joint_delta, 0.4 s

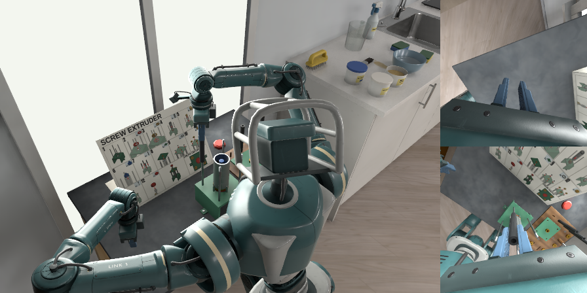R joints 124 22 -92 93 122 -98 21, 398 -49 331, 0 1 -100, 79 -62 0, 17. L joints 114 67 -123 128 -90 75 115, 352 271 84, 1 -1 -100, 84 -54 1, 22. Torso joints 356. Base. Camera -301 483 1090, 55 -49 -68, -65 -76 2

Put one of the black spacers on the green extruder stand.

R445519449584441591530483 L501500500500501501500500 B500500500
